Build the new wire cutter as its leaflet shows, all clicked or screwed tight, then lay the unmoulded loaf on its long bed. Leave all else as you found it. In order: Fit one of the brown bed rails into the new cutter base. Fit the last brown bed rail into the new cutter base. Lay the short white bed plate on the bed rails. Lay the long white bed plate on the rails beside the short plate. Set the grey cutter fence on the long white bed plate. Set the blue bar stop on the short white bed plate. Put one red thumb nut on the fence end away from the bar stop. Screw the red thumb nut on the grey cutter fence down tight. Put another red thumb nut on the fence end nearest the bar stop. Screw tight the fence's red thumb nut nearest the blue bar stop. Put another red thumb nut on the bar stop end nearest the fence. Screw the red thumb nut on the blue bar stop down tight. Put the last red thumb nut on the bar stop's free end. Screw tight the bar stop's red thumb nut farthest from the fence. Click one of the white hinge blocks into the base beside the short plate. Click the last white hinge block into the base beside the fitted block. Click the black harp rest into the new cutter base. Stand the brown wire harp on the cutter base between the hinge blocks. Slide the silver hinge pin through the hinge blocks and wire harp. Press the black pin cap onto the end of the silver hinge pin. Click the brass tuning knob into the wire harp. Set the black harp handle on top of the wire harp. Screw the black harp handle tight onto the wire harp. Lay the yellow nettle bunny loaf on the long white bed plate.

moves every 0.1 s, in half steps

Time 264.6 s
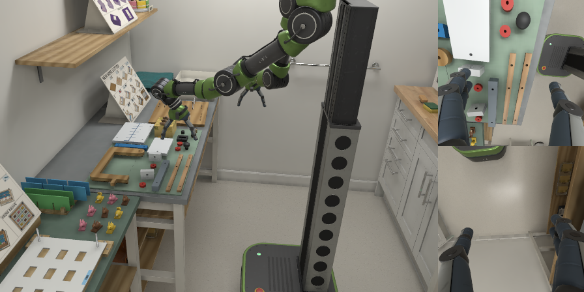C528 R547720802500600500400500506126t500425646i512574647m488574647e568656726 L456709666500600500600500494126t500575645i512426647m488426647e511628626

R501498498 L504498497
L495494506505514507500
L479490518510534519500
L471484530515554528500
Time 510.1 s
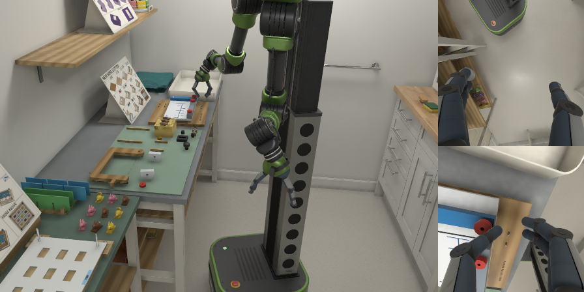C528 R474721833500600500596500528032t500477644i512526647m488526646e515650757 L548699539499600506589504454126t500575645i512426647m488426647e554659625

R477500475500488500500
R470500484500488500500t500495501
R465500498500488500500t500495501
R466498509500488500500t500494502
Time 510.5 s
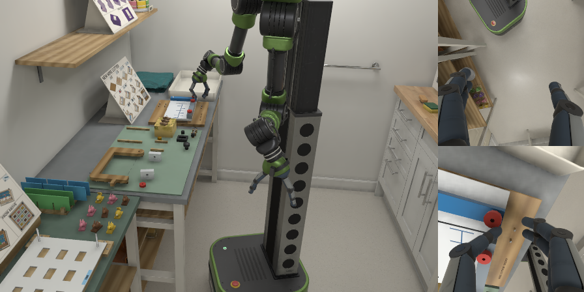C528 R469721830500600501594499535033t500476644i512526647m488526646e514650756 L548699539499600506589504454126t500575645i512426647m488426647e554659625

R468498522500488500500t500494502
R474498534500488500500
R481500537500488500500t500498501
R493498539500488500500t500501500
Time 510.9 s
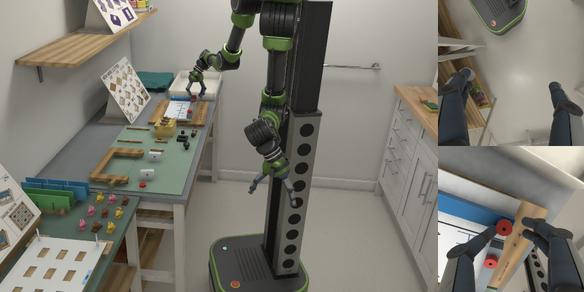C528 R465721834501600500591499542041t500468646i512526647m488526646e510645763 L548699539499600506589504454126t500575645i512426647m488426647e554659625

R504496540502488501500
R516496535502488501500t500503499
R527496525502488501500t500504499
R534496513500488500500t500505499
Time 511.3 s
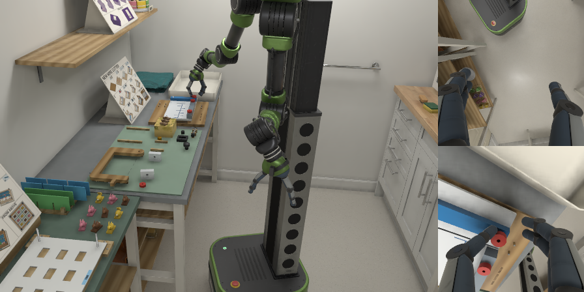C528 R466721840500600501588500548042t500468646i512526647m488526646e508640770 L548699539499600506589503454126t500575645i512426647m488426647e554659625

R539498502500488500500t500506499
R538498488498488499500t500507498
R536500474498486499500t500507498
R528500463498486499500t500503499
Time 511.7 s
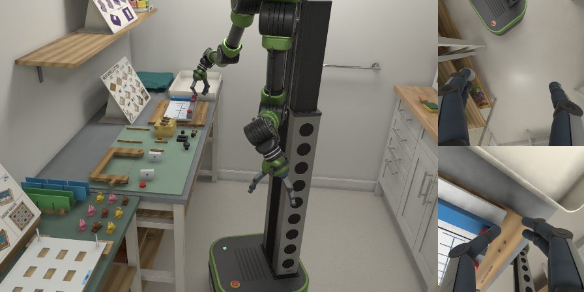C528 R471721841500600500584500554033t500476644i512526647m488526646e511641770 L548699539499600506589503454126t500575645i512426647m488426647e554659625

R517500459500486500500
R502500461500486500500t500498501
R488500467500486500500t500497501
R476500476500488500500t500496502
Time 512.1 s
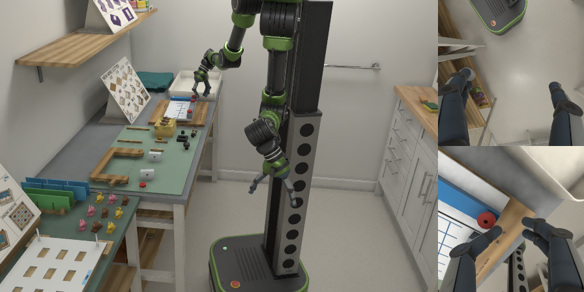C528 R472721834500600501580500560033t500476645i512526647m488526646e512645765 L548699539499600506589504454126t500575645i512426647m488426647e554659625

R467500485500488500500t500496501
R465498498500488500500
R464498508500488500500t500496501
R467496512503490499500
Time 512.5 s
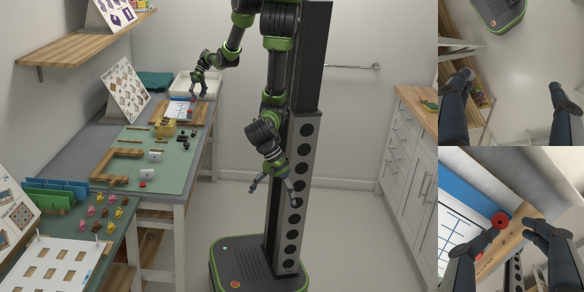C528 R467721832500600500575500566038t500471646i512526647m488526646e509643766 L548699539499600506589504454126t500575645i512426647m488426647e554659625

R470494505505494498500t500499500
R479496496506482497500
R489500494505456498500t500501500
R497500494503448499500t500502500
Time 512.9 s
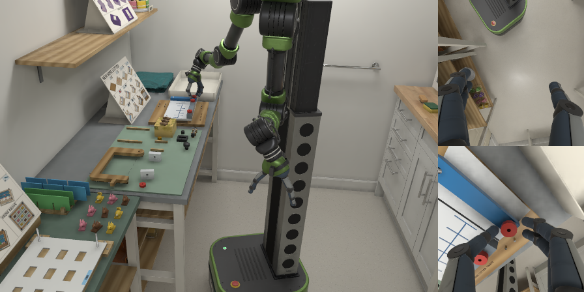C528 R463721833501600503567497574039t500471646i512526647m488526646e506641768 L548699539499600506589503454126t500575645i512426647m488426647e554659625

R500500496500462500500
hold
hold
R503498499500498500500
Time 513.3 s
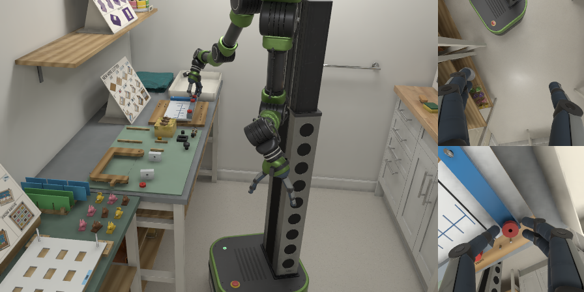C528 R462721833501600503554497584037t500472646i512526647m488526646e504639770 L548699539499600506589504454126t500575645i512426647m488426647e554659625

hold
hold
R504496497500528500500
R504492497499552502500
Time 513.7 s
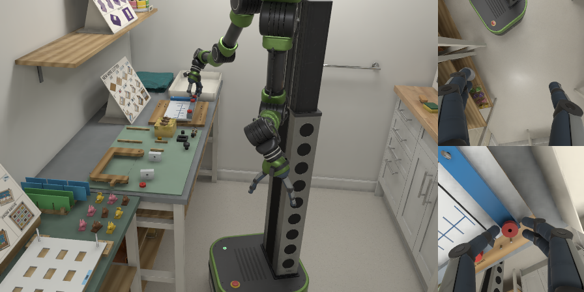C528 R463721833501600503560497580037t500472646i512526647m488526646e504639770 L548699539499600506589504454126t500575645i512426647m488426647e554659625

R510492503496550503500
R515494510494530503500
R510498521
R498500526
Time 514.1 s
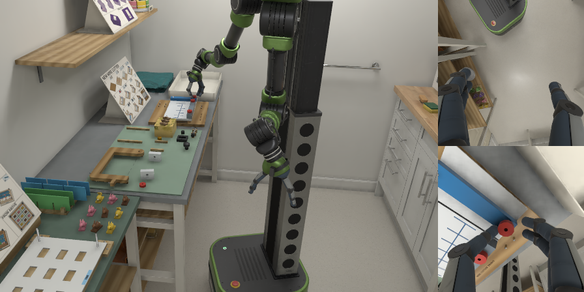C528 R464721835500600500573500568039t500470646i512526647m488526646e507641769 L548699539499600506589504454126t500575645i512426647m488426647e554659625

R496498534t500502499
R501498537
R516496535t500505499
R528496528t500506499
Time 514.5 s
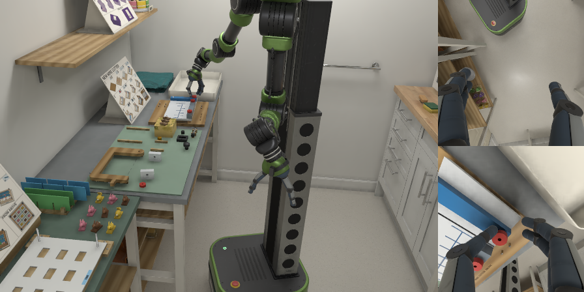C528 R464721840500600500573500568041t500468646i512526647m488526646e505634776 L548699539499600506589503454126t500575645i512426647m488426647e554659625

R539498516
R545498501t500508499
R544498485t500506499
R541498469t500504499
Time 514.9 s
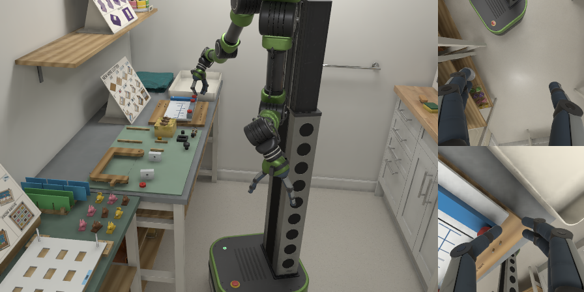C528 R470721842500600500574500568032t500477645i512526647m488526646e508635776 L548699539499600506589504454126t500575645i512426647m488426647e554659625

R527500462t500500499
R514500460t500498500
R499500463t500496501
R486500466t500496501
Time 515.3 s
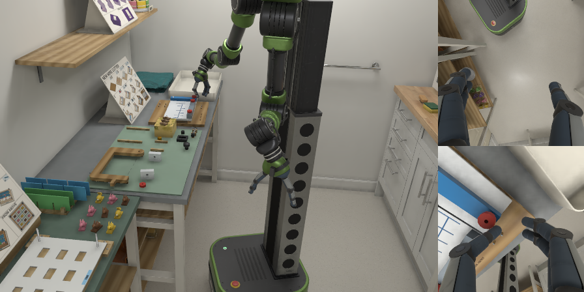C528 R472721835500600500573500568033t500476645i512526647m488526646e511642769 L548699539499600506589504454126t500575645i512426647m488426647e554659625

R474498475t500497501
R465500484t500496501
R462498499t500495501
R465498511t500495501
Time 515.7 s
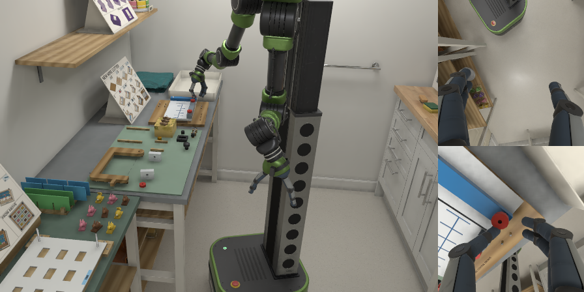C528 R467721833500600500573500568037t500472646i512526647m488526646e509643767 L548699539499600506589504454126t500575645i512426647m488426647e554659625

R468498522
R475498530
R488498536t500501500
R500496538t500503500
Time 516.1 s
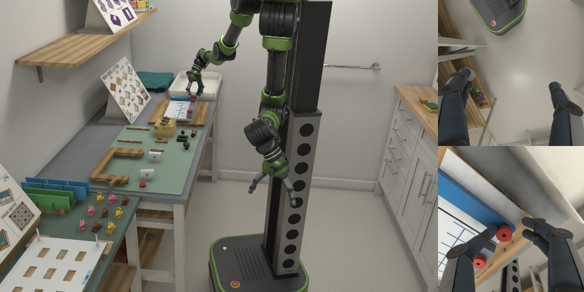C528 R463721838500600500573500568041t500468646i512526647m488526646e505637773 L548699539499600506589503454126t500575645i512426647m488426647e554659625

R516496533
R529496526t500505499
R537498515t500506499
R543498500t500508498
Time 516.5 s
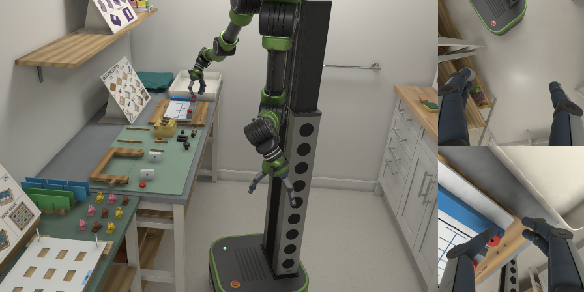C528 R466721843500600501573500568040t500469646i512526647m488526646e505632778 L548699539499600506589503454126t500575645i512426647m488426647e554659625

R542500484t500507498
R541500469t500505499
R529500461
R516500456t500498501
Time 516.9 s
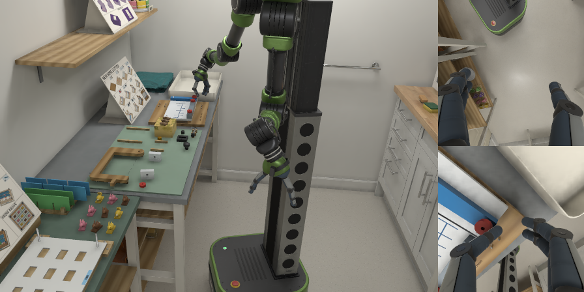C528 R472721838500600500573500568032t500477645i512526647m488526646e510639773 L548699539499600506589504454126t500575645i512426647m488426647e554659625

R501500460t500497501
R484500465
R474500475t500497501
R467498485t500496501
